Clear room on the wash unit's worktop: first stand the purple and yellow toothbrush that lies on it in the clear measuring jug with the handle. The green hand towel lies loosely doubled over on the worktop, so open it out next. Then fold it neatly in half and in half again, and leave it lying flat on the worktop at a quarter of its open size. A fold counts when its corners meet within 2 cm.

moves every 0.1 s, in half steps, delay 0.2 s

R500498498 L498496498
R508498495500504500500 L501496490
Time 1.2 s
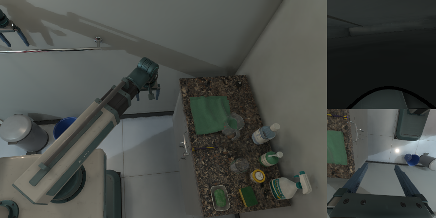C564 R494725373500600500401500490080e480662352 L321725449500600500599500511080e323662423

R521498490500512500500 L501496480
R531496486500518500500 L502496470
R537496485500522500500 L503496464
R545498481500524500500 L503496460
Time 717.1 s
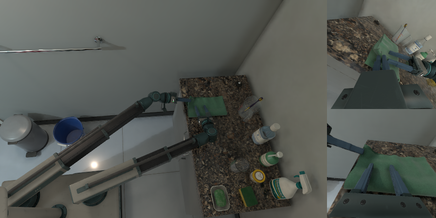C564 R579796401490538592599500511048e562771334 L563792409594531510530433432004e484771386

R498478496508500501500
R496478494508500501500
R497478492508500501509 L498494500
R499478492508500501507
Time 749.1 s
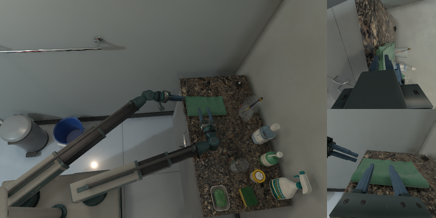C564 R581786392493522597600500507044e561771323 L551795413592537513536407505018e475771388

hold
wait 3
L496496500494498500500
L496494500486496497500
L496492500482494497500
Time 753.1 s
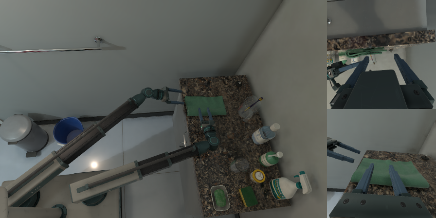C564 R581786392493522597600500507044e561771323 L551793415593534510489501599076e474771391

R498446498e504458500 L498446498e500458500
R498438498e504456498 L498438498e498456502
R498440498e504458500 L498440500e500458502
R498444500e504458500 L498446500e500458502
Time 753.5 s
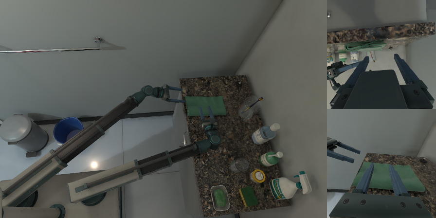C564 R581778392493522597600500507044e561764323 L551786415594534510489500599076e473764391

R498446500e504458500 L498448498e502458502
R498446498e504456500 L498446498e502456500
R498448498e504458500 L498448498e502458500
R498448498e504458500 L498448498e502458502
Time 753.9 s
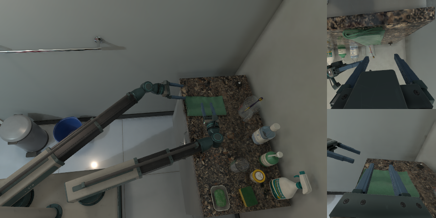C564 R581768392493521598600500507044e561754323 L551775415594533510489500599076e473754391

R498454500e504458502 L498456498e504458502
R498468498e504466502 L498468498e504466502
R498484498
hold
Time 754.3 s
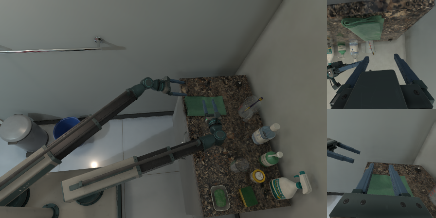C564 R581758392493521597600500507044e561744323 L551766415594534510489500599076e473744391

hold
hold
R500494498
R515500489498502500500
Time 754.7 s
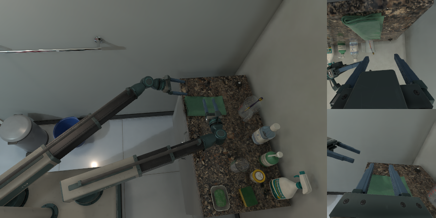C564 R581757392493522597600500507044e561742323 L551764415593534510489500599076e473742391

R530506480494504500500
R538510475492508499500
R542512473492510499500
R548516471490510499500
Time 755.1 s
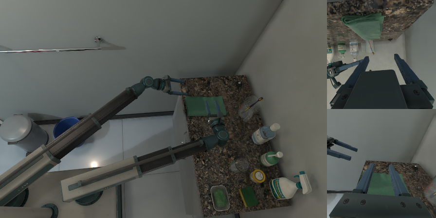C564 R586759390495525597600500505044e564742321 L551764415593534510489500599076e473742391

R552516470490510499500
R557518468490510499500
R558518468488512499500
R558518470488512501500
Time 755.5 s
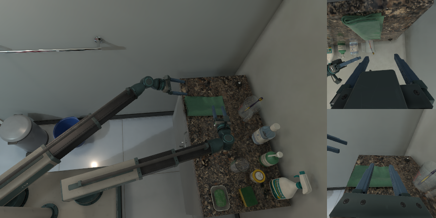C564 R597763383503532595600500497044e570742317 L551764415593534510489500599076e473742391

R558518470488512501500
R560520472488512501500
R560520476488514501500
R558518478488514501500
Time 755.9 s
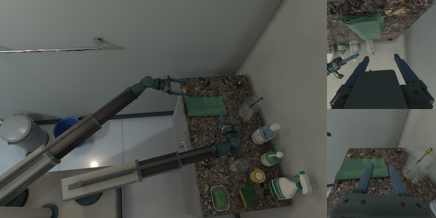C564 R610768377511540591599500488044e578742314 L551764415593534510489500599076e473742391

R554516480488512501500
R553516482490512501500
R551514484490512503500
R549514486490512503500
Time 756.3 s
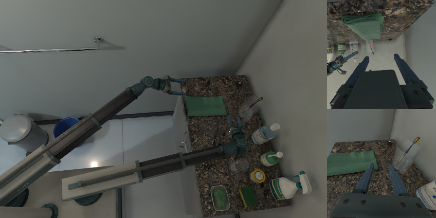C564 R623773373519548586598500479044e586742313 L551764415593534510489500599076e473742391

R545512487490510501500
R541510489492510501500
R539510491492510501500
R534508495492508501500
